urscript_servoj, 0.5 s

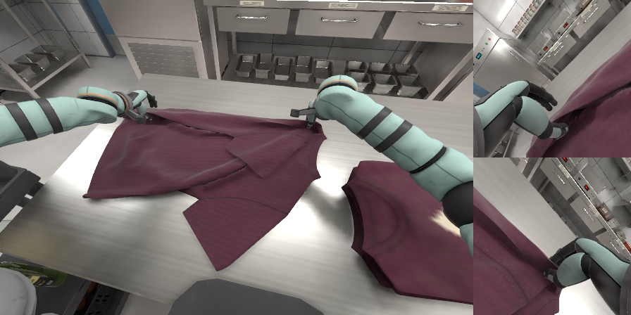R joints 73 34 -50 80 63 -92 82, 656 -97 23, 0 -1 -100, 100 -1 0, 0, tips 13 37 102, 17 49 105, 5 48 105. L joints 62 89 -65 101 46 -38 79, 610 413 53, 31 2 -95, -95 -7 -31, 35, tips 13 -16 105, 18 -63 105, 4 -63 105. Torso joints 180. Base. Head 12 42. Camera 181 19 467, 57 15 -81, 20 -98 -4
servoj([1.2655, 0.5924, -0.8700, 1.4010, 1.0993, -1.5986, 1.4300]) # right
rq_move(255) # right
set_thumb([0.013, 0.037, 0.102]) # right
set_index([0.017, 0.049, 0.105]) # right
set_middle([0.005, 0.048, 0.105]) # right
servoj([1.0786, 1.5477, -1.1423, 1.7695, 0.8054, -0.6611, 1.3851]) # left
rq_move(144) # left
set_thumb([0.013, -0.016, 0.105]) # left
set_index([0.018, -0.063, 0.105]) # left
set_middle([0.004, -0.063, 0.105]) # left
set_torso([0.180])
set_base([0.000, 0.000, 0.0000])
set_head([0.2092, 0.7347])

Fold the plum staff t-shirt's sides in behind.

servoj([1.2656, 0.5922, -0.8700, 1.4001, 1.0996, -1.5985, 1.4296]) # right
set_thumb([0.017, 0.063, 0.086]) # right
set_index([0.017, 0.027, 0.094]) # right
set_middle([0.004, 0.037, 0.099]) # right
servoj([1.0599, 1.5117, -1.1393, 1.7320, 0.7708, -0.6461, 1.3896]) # left
rq_move(145) # left
set_thumb([0.013, -0.015, 0.105]) # left
set_index([0.017, -0.063, 0.105]) # left
